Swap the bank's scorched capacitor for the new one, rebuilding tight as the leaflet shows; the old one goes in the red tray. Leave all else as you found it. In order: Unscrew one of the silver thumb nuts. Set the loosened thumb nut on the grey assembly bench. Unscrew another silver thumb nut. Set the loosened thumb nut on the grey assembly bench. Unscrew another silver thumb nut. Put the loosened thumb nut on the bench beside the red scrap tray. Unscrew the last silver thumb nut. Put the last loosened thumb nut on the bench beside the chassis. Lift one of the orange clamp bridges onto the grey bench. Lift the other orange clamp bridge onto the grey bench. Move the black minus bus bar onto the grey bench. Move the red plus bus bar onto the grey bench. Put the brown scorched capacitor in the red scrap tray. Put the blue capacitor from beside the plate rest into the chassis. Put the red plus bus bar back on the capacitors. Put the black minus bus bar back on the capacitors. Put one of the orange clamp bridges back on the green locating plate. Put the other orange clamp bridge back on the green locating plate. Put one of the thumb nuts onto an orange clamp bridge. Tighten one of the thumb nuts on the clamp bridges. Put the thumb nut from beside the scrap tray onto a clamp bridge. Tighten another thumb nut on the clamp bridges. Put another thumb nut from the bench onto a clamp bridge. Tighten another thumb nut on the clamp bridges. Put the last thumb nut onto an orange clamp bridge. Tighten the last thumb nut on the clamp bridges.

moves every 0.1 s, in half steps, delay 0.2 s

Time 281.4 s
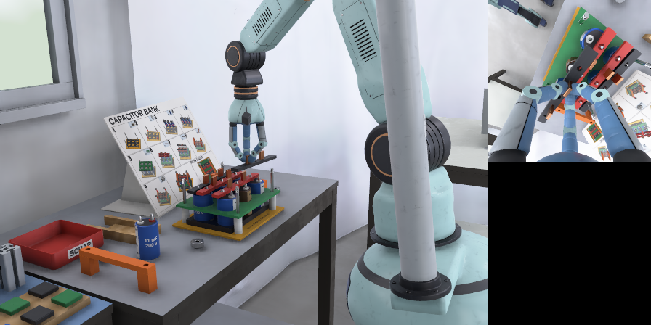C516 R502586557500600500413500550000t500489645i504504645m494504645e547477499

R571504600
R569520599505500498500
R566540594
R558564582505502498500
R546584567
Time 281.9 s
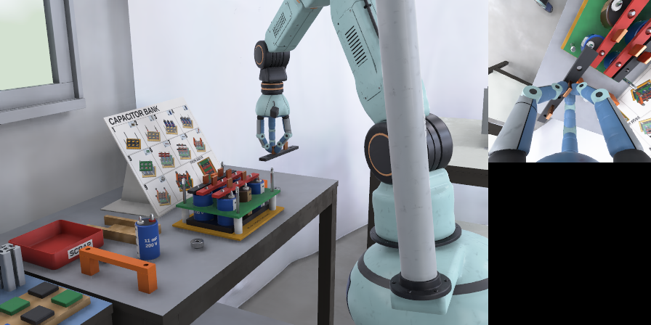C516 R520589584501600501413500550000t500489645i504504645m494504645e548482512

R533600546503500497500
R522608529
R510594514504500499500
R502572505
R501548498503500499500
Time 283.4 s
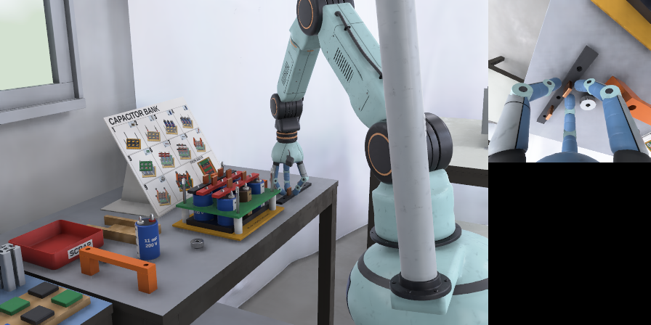C516 R530624599503600504414500551026t500475646i516510646m484510646e545500537

hold
hold
R500482500m499500500
R500460500
R497432497
R493410491
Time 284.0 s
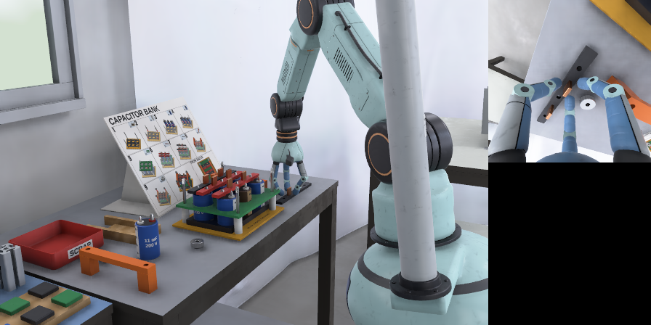C516 R530622599503600504414500550029t500477647i519512647m481511647e545499536

R479398476497500501500
R462398457
R444418437497500501500
R432442423496500501500
R423468411496498501500
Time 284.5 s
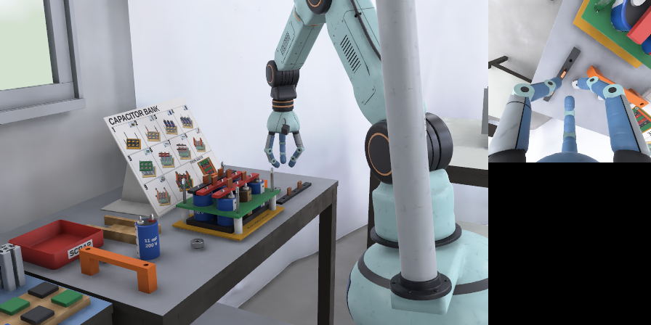C516 R525598593502600504414500551029t500477647i519512647m480511647e547488522

R419488405
R415496404497500503500
R415500404495500502500
R420502408495500502500
R428502415
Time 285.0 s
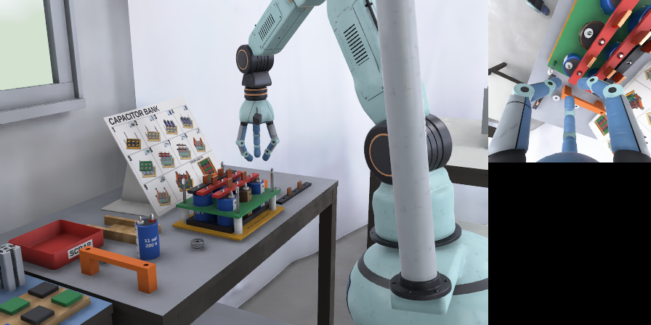C516 R505589569501600502413500550029t500477647i519512647m480511647e545481506

R446502436
R465502460
R481502481
hold
hold
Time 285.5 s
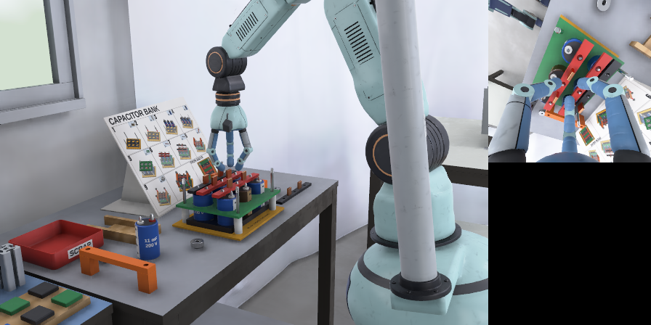C516 R489590549501600501413500550029t500477647i519512647m480511647e542479500

hold
R500520500
R502540501
R501546503
R500538500t500506500i495497500m504498500
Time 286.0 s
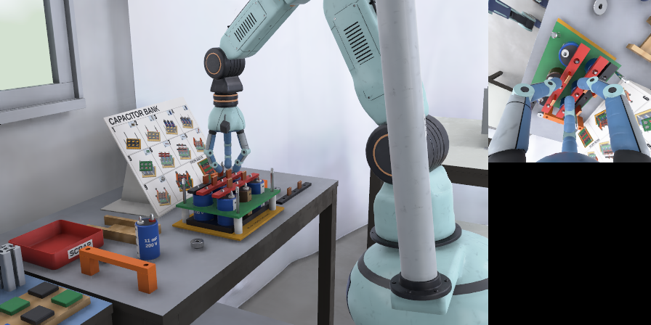C516 R488591548500600500413500550029t500477647i519512647m480511647e541480500

R500524500
R500510500t500506500i495497500m505497500
Rt500506500i495497500m505497500
Rt500506500i495497500m505497500
Rt500506500i495497500m505497500
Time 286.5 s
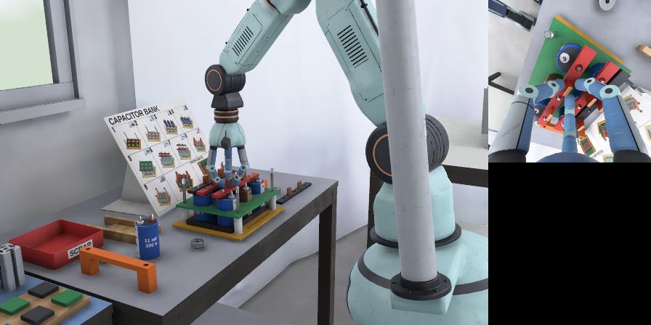C516 R488600549500600500413500550019t500483647i515509647m484509647e538482503

Rt500501499i495497499m505497499
Ri499499499m505497500
Rt500510495i490493494m509494494
Rt500525486i475485481m524486481
Rt500535475i465478465m534479464
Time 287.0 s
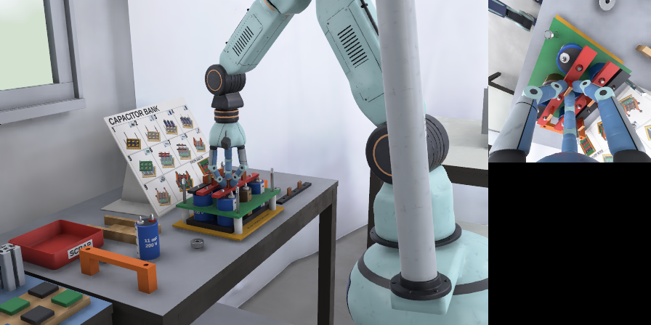C516 R488600549500600500413500550009t500486647i510507647m490506647e538482503

Rt500536472i466477462m534478463
Rm534478462
R500496500t500534474i466477461
R500482500
R499466497
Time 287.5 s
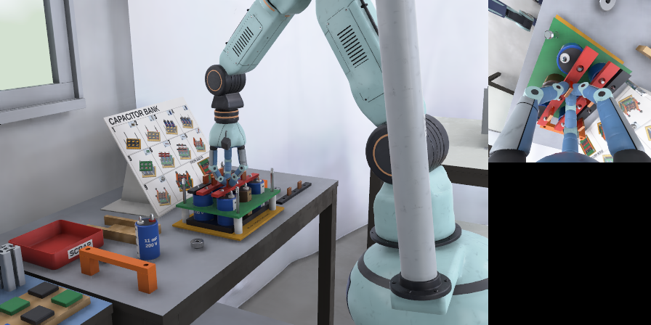C516 R488600548500600500413500550001t500490646i505506644m495506644e538482503

R496456488
R490452475
R479458446
R468466416
R462470397501498498500
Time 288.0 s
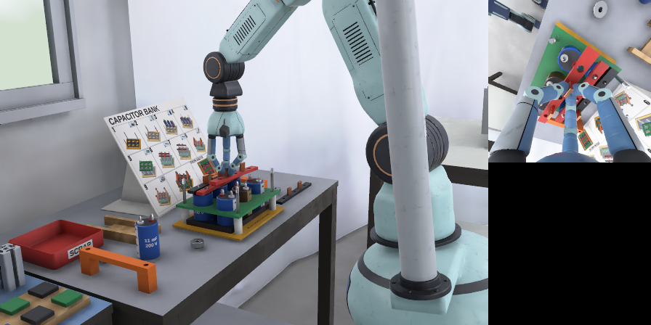C516 R487591546500600500413500550000t500490646i504506644m495506644e542479499

R461474390
R457484383501500498500
R458498385
R459520388501500498500
R463544395
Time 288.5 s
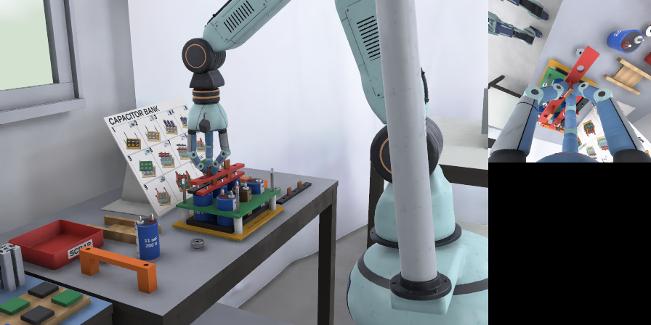C516 R478584518501600502413500549000t500491646i504506644m495506644e545476488

R468572412500500500500
R474594431500500500500
R483608453501500498500
R491612471
R497598484
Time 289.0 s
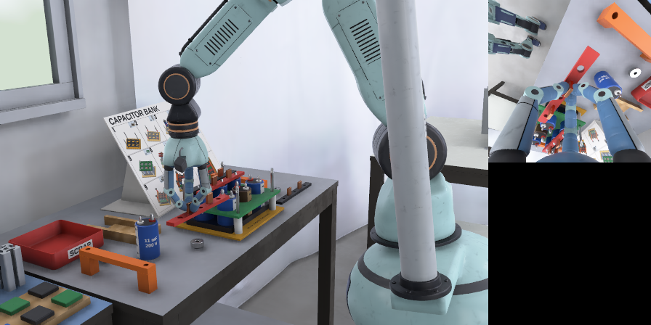C516 R469599492502600504413500549000t500491646i504506644m495506644e533480484

R500576494
R501550498
R502530501502498501500t500526482i472481473m528482474
R502514501t500510495i489493493m511493493
Rt500499500i501500500m499500500
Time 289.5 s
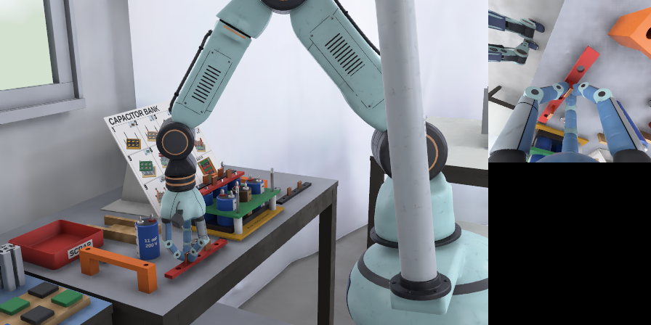C516 R467622488503600504413501549000t500491646i504506644m495506644e518490484

Rt500497500i503501500m498501500
Rt500495500i504502500m496502500
Rt500489500i510504501m490504501
Rt500489500i512504501m489504501
Rt500494500m491503501
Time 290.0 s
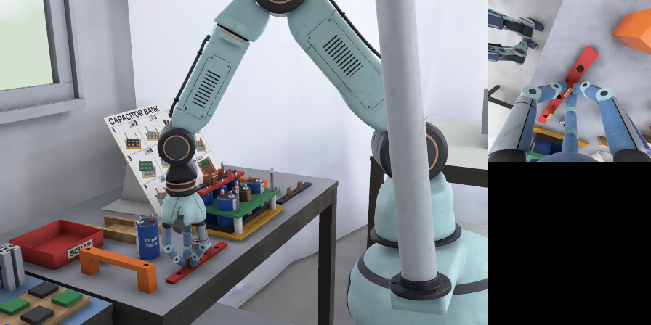C516 R468623488503600504413500549007t500486646i507508645m492508645e517490484

Ri505501501
hold
hold
hold
R500484500
R499462502
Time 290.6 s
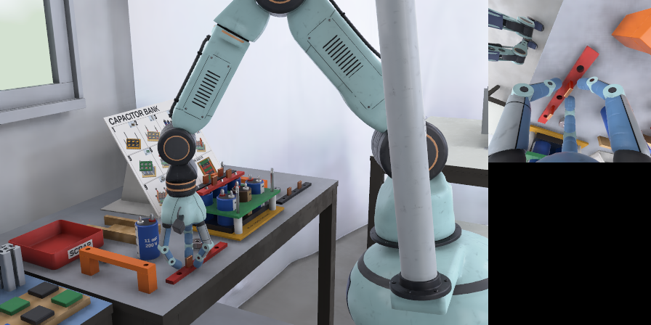C516 R468624488503600505413500549028t500477646i519511647m481512646e517490484

R502438505i501500500
R506418513t500494500i506503500m494503500
R515406535497500501500t500483500i516509500m484508500
R526410558
R539430582i510506500
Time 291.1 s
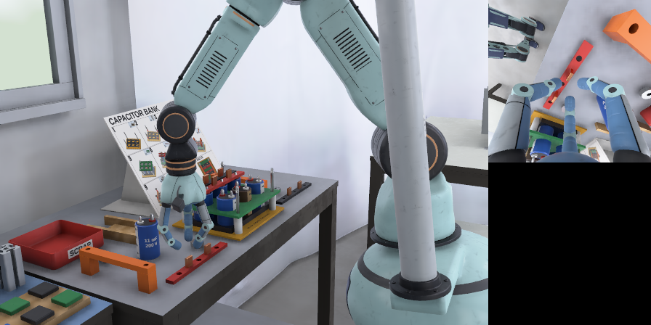C516 R468610489502600505413500549031t500476646i520512647m480512646e526484484

R545456599498502499500
R548474609
R551482612500500500500
R550486611499500502500
R550486611
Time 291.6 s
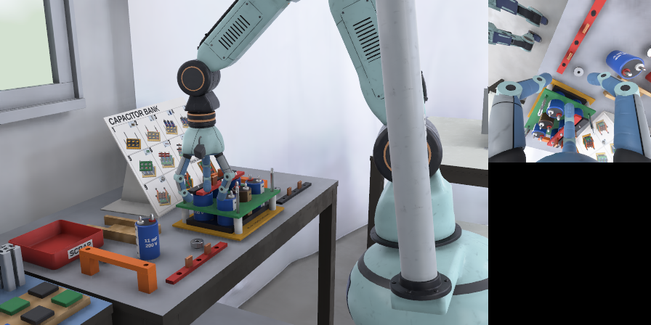C516 R478594512501600502413500549063t500461646i534520647m465519646e542477489

R551486612500500500500
R551488607
R543498594
R534510576
R520522545
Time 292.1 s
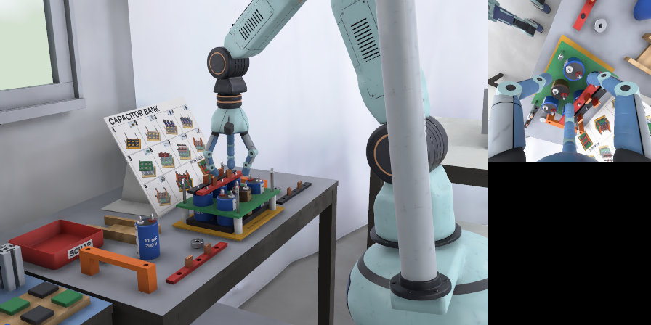C516 R492589543499600500413500549063t500460646i534520647m465520646e545477496

R508530520
R502522505500500500500
hold
hold
R501514498
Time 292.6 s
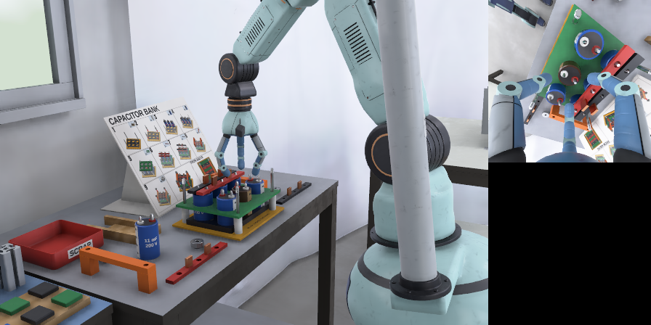C516 R496594554500600500413500549063t500460646i534520647m465520646e543480502

R501532498
R500548500
R500560500
R500552500
R500534500
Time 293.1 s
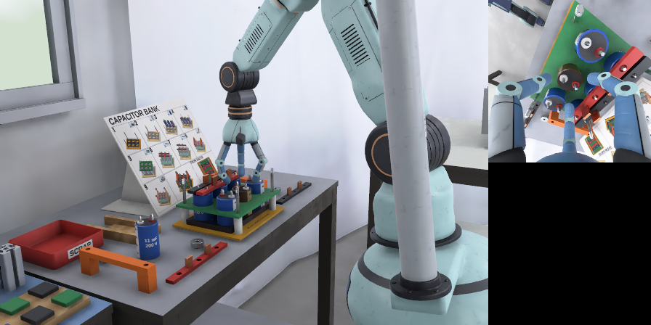C516 R497600554500600500413500549063t500460646i534520647m465520646e541482505

R500518500
hold
hold
Rt500505500i495497500m504498500
hold
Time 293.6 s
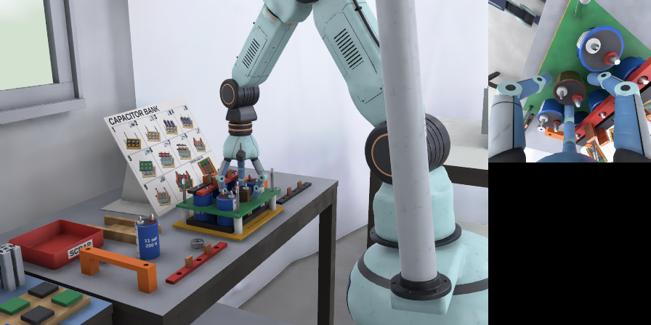C516 R496609554500600500413500549063t500460646i534520647m465520646e537485508

Rm504498500
Rt500505500i495497500m504498500
Ri495497500m504498500
Rt500504500m504498500
Rt500499500i500500499m504498500
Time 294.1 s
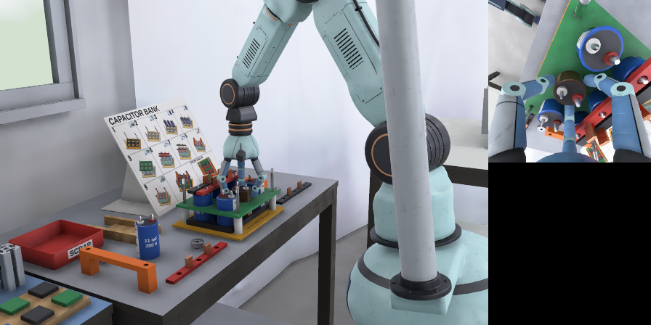C516 R496609554500600500413500549050t500467646i528516647m470517646e537485508

Rt500499500m504498500
Rt500501500i499499499m500501500
Rt500509498i488493497m509495497
Rt500518494i478487491m519489491
Rt500523491i472484486m526485486
Ri473484486
Rt500521491
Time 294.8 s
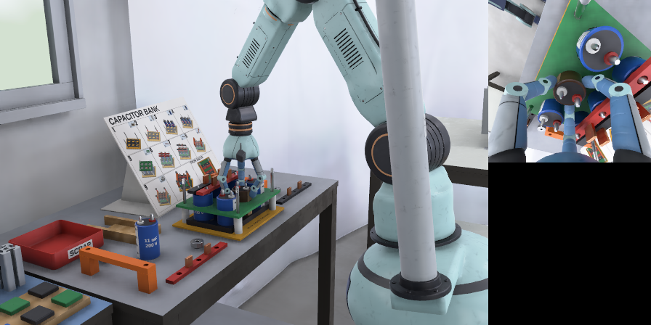C516 R496609554500600500413500549043t500470646i526515646m474514646e537485508

hold
Ri474483486
hold
R500496500
R500482500
R500466500
R501450498
R500438500
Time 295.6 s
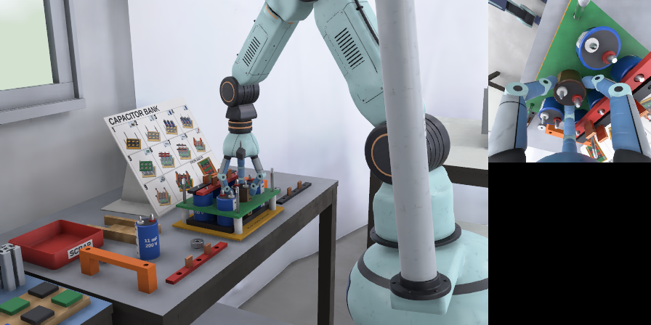C516 R496606554500600500413500549043t500470646i525516646m475514645e538484508

R500430500
R496424499
R483410494500502500500
R467402486
R441418475m526487488
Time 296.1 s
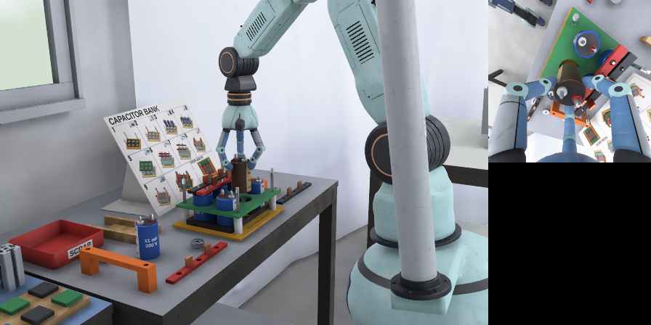C516 R496588553500600500413500549043t500470646i525516646m475514645e545479500

R418446467500502500500
R403480461499502502500
R397508457499502502500
R393524455501502503500
R393532455501502504500
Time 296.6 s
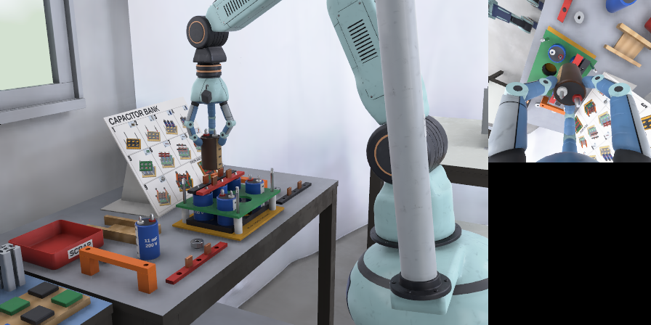C516 R476573545499600500414499551043t500470646i525515646m475515646e543478496

R397534457499504504500
R397534457
R393536455501502504500
R393536455501502504500
R395536456501502504500
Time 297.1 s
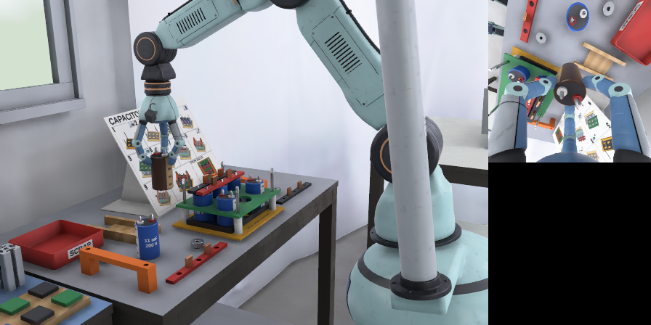C516 R447581532498600501415498553043t500470646i525515646m475515646e525488498

R395536456501502504500
R395536456501502504500
R395536456499502504500
R402532459i474482485
R413530465501502503500
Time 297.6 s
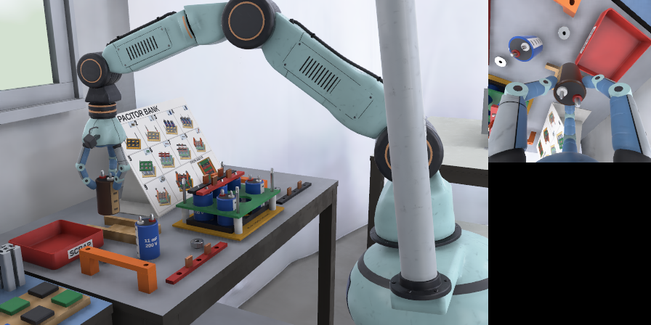C516 R418591519496600501417496555043t500470646i525515646m475515646e504506496

R435522475
R457514483499500502500
R479506493
hold
hold
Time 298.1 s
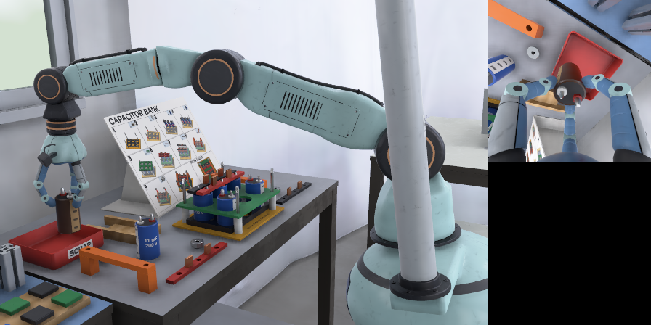C516 R400597510496600501417496556043t500470646i526515646m475515646e488530493

hold
R502514507
R502532513
R500548511
R499554504
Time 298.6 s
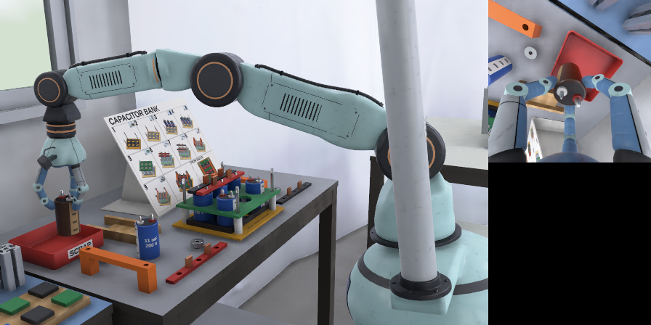C516 R400599511495600501417495556043t500470646i526515646m475515646e488532493

R500544500
R501528498t500516494i479487490m519490492
R501512498t500505499i492495498m507496498
Rt500499500i501500500m499500500
Rt500497500i502501500m497501500
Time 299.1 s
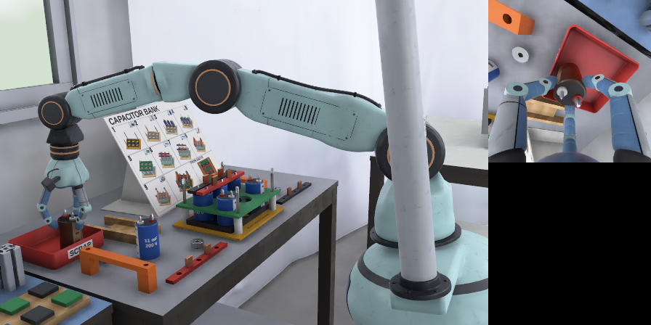C516 R400610512495600501417495556043t500470646i526515646m475515646e487535494

Rt500495500i504502500m496502500
Rt500491500i507504500m492504500
Rt500493500
Ri504502500
hold
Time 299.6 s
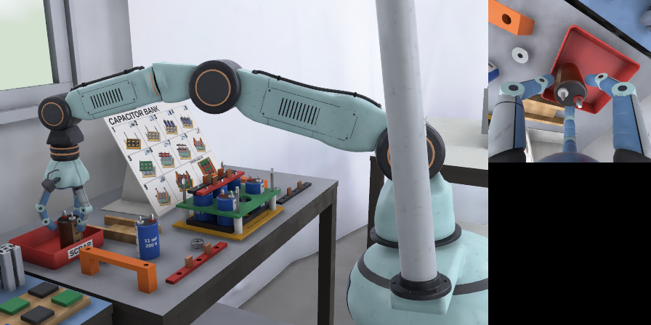C516 R400610512495600501417495556058t500462646i532519647m469518646e487535494

hold
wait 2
R500486500
R500468500
R502454501
R509450499t500497500i503501500m497501500
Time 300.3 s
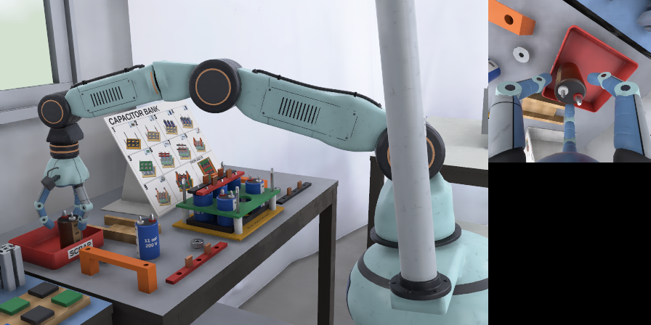C516 R400608512495600501417495556063t500460646i534520647m466520646e487535494

R527462495500504500500
R551480488500508500500
R577488485499514497500i501501500
R598492482498520495500
R609492480498522495500
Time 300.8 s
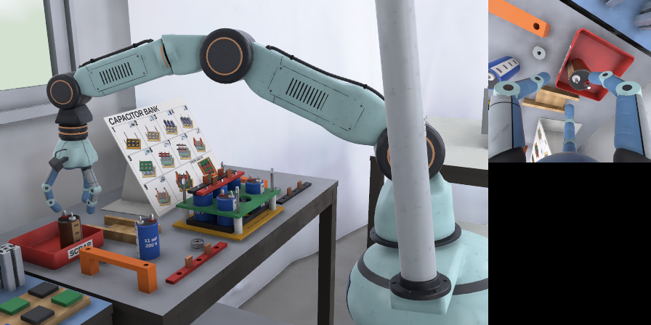C516 R408599511495600501420495559068t500457646i537521647m463521646e493521493

R610492478498522495500
R603494479498520493500
R591494482498518493500
R567496486499510496500
R541498491499504497500
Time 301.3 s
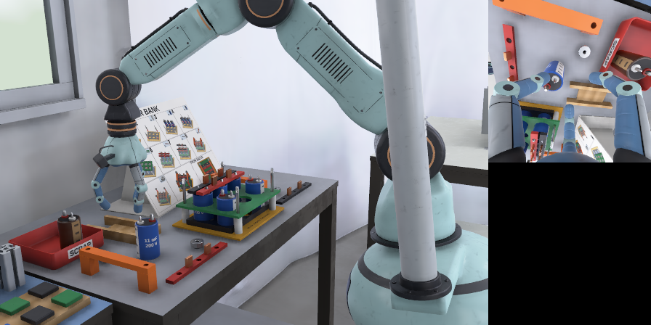C516 R437597506499600501433499574069t500457646i537521647m463521646e511496491

R518500496
R504500499
hold
hold
R499508502500490500500
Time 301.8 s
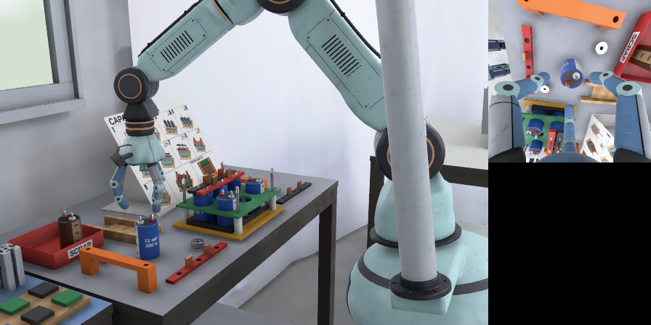C516 R445597504500600500435500576069t500457646i537521647m463521646e518490490

R498518506500478500500
R497526508500466500500
R497530508500462500500
R500538506502474501500
R499544504
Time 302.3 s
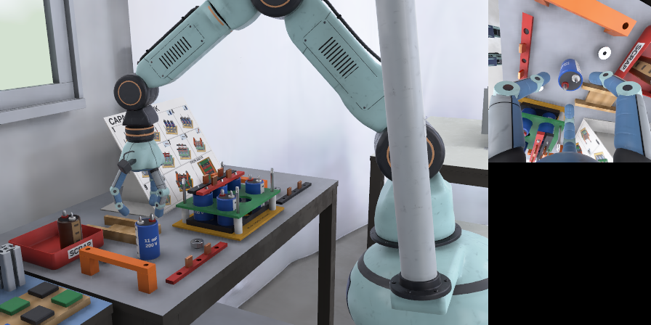C516 R444601505500600500422500562069t500457646i537521647m463521646e516492491

R499540502
R500532500t500504500i496497500m504498500
R500516500
Rt500505500i496497500m504498500
Rt500504500i495498500m504498500
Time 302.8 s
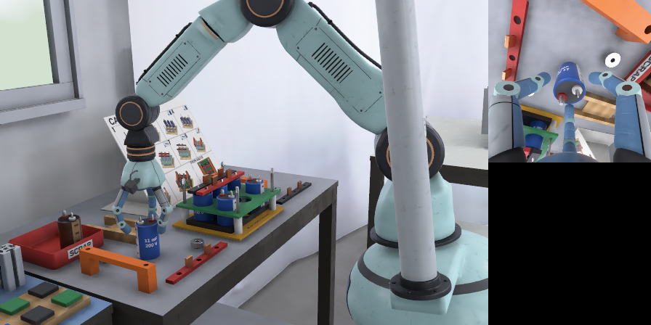C516 R444611506500600501417500556065t500459646i535520647m464520646e512496492

Rt500504500i495498500m504498500
Rt500504500i495498500m504498500
Rt500504500i495497500m504498500
Rt500504500i495497500m504498500
Rt500504500i500499499m504498500
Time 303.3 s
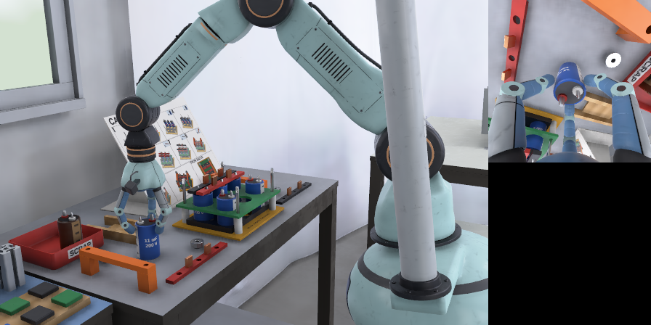C516 R444611506500600501417499556052t500466646i529517647m470517646e512496492

Rt500501500m504498500
Rt500499500m504498500
Rt500505498i492496498m505497498
Rt500514496i482490494m514491494
Rt500521492i473485488m524486488
Rt500522491i473484486m526485486
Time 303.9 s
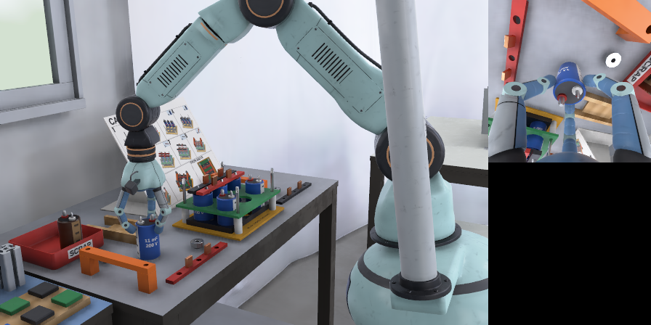C516 R444611506500600501417499556047t500468646i528516646m474515646e512496492

hold
Rt500521492
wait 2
R500482500
R502460501500496500500
R511432506500482500500
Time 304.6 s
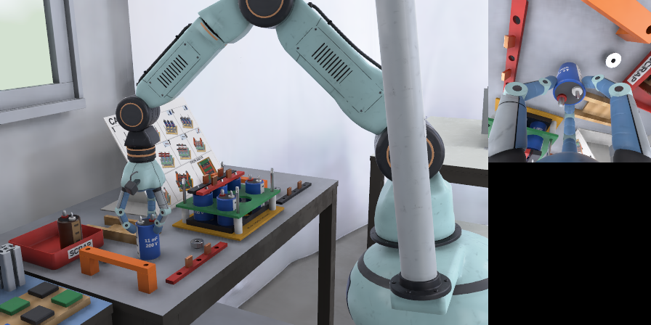C516 R444611506500600501417499556043t500470646i525515646m475514646e512496492

R519410517500466500500
R540408536500438500500
R560418553500414500500
R576442567500404500500
R588462576501400498500
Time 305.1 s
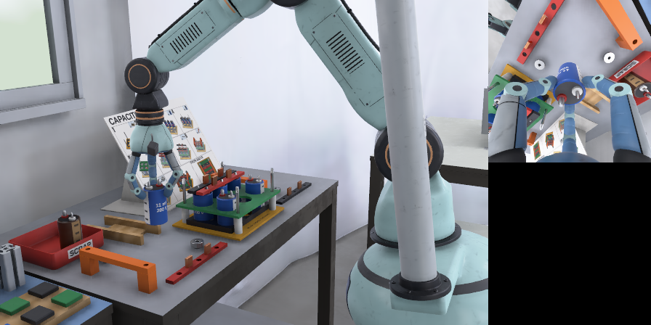C516 R451590512499600500403499523043t500470646i525515646m475514646e523487492

R593472580501398498500
R593478580501396498500
R593480580502398501500
R591482579502400501500i475483486m525487487
R587488578503406499500
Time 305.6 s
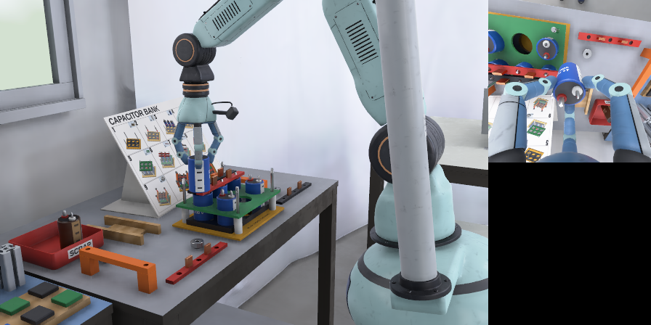C516 R474581533499600499426498433043t500470646i525515646m475514646e540479494

R579502571503416499500
R561530554501436498500
R544554537501456498500
R522554521503476499500
R510542508
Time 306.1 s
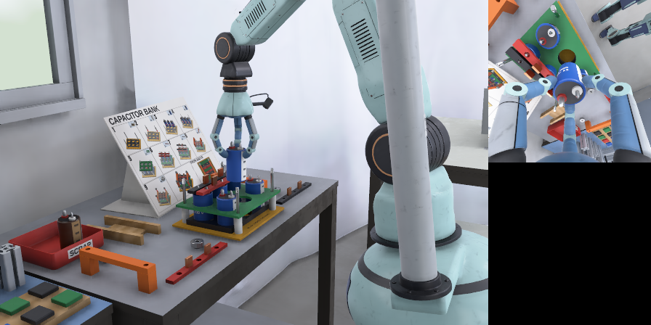C516 R495584552499600498493498400043t500470646i526515646m476515646e547477497

R502522501503498499500
hold
R500500500500500500500
hold
hold
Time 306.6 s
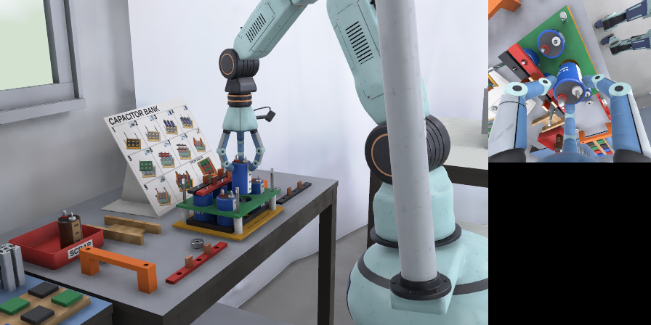C516 R496591554500600499501499400043t500470646i526515646m476515646e544479501

R498510499500504500500
R499520497503506499500
R499524497
R498526499
R500530500
